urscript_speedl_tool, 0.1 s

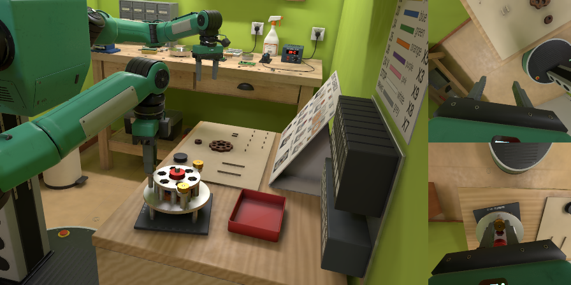R -124 385 721, 2 100 0, 7 0 100, 23. L -10 320 1340, 0 100 0, -84 0 -54, 60. Camera 503, 2 41 91, 100 -6 0

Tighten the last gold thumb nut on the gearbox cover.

speedl(in_tool([0.000, 0.000, 0.000, 0.02, -0.01, 1.54]), a=5) # right
rq_move(212) # right
speedl(in_tool([0.000, 0.000, 0.000, 0.00, 0.00, 0.00]), a=5) # left
rq_move(115) # left
